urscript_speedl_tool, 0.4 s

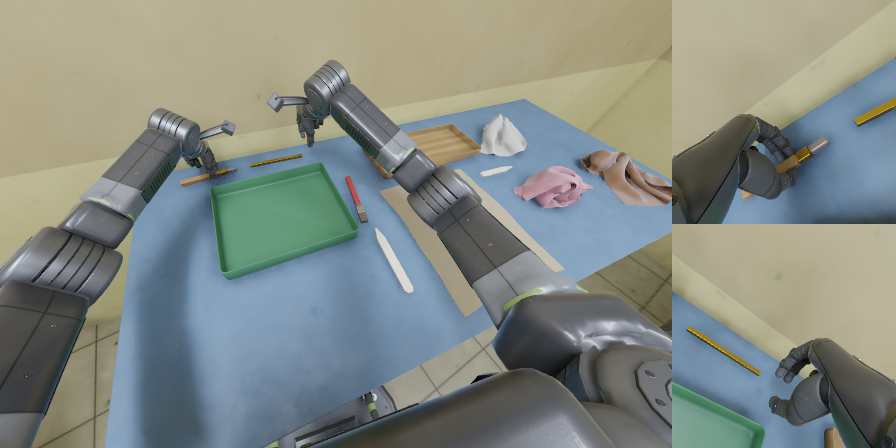R -67 382 586, -4 99 10, -35 -11 93, 25, tips 15 27 125, 23 67 125, 6 67 126, -10 40 66, -21 39 60. L -351 470 532, 1 100 0, 45 0 -89, 15, tips 15 -31 124, 24 -61 125, 6 -61 125, -10 -40 66, -21 -39 60. Base. Camera 486, 3 80 60, 100 -4 0

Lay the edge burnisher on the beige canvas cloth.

speedl(in_tool([0.000, 0.000, 0.000, 0.00, 0.00, 0.00]), a=5) # right
rq_move(187) # right
set_thumb([0.000, 0.000, 0.000]) # right
set_index([0.000, 0.000, 0.000]) # right
set_middle([0.000, 0.000, 0.000]) # right
set_ring([0.000, 0.000, 0.000]) # right
set_little([0.000, 0.000, 0.000]) # right
speedl(in_tool([0.000, 0.000, 0.000, 0.00, 0.00, 0.00]), a=5) # left
rq_move(255) # left
set_thumb([0.003, -0.025, -0.009]) # left
set_index([-0.002, 0.009, -0.004]) # left
set_middle([0.001, 0.012, -0.006]) # left
set_ring([0.000, 0.001, -0.007]) # left
set_little([-0.002, 0.001, -0.004]) # left
set_base([0.000, 0.000, 0.000])
